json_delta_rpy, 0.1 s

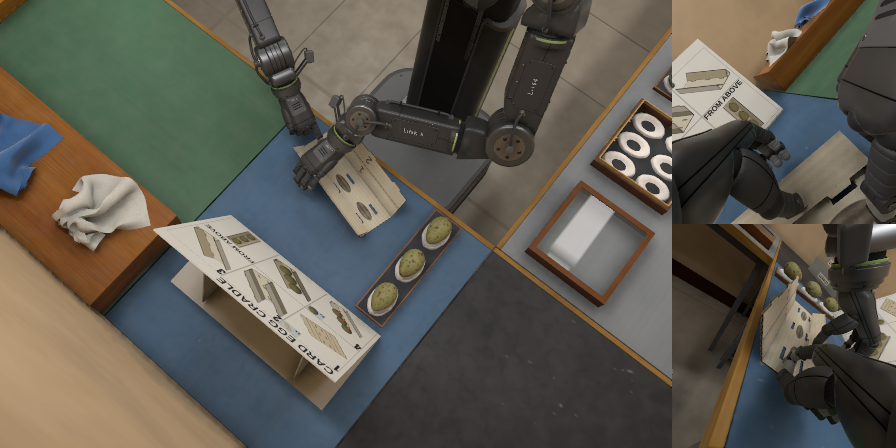R 397 -102 7, 1 3 -100, 36 93 3, 0, tips 28 66 79, 24 92 101, 5 34 54, -8 32 49, -18 31 46. L 478 -17 29, 17 -4 -98, -95 26 -17, 39, tips 12 -14 105, 18 -66 105, 3 -66 106, -11 -66 102, -23 -68 92. Base. Camera 890 391 1419, -24 -20 -95, -64 77 1

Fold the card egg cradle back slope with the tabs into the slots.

{"right": {"index": {"index_x": -0.9, "index_y": -0.5, "index_z": -0.1}}, "left": {"position": {"x": -0.8, "y": 0.4, "z": -0.5}, "grip": 0.51, "thumb": {"thumb_x": -0.2, "thumb_y": 1.1, "thumb_z": -0.5}}}
